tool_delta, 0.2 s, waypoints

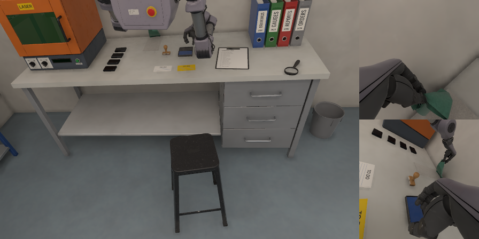R 5 761 1646, 0 100 0, -75 0 67, 38, tips 15 20 124, 23 73 125, 5 74 126, -11 40 66, -27 38 60. L -301 752 2020, 6 96 28, -24 28 -93, 0, tips 14 -38 126, 21 -51 126, 5 -49 127, -12 -43 56, -28 -40 51. Base. Camera 1773, -6 67 74, 100 9 0

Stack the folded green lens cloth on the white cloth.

R500500500500500500499t500500500i500500500m500500500r500501500l500501500 L502533509490501500501t507459479i498520490m500519488r500500500l500500500 B500500500
